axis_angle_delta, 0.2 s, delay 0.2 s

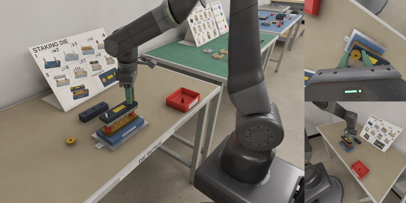R 484 113 126, -1 0 -100, -61 79 0, 39. Base. Camera -36 546 544, 57 -61 -54, -73 -68 0

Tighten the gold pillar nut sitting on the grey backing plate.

position: -0.1 0.1 0.3; rotation: 0.00 0.01 1.00 19.1
base: 0.0 0.0 0.0
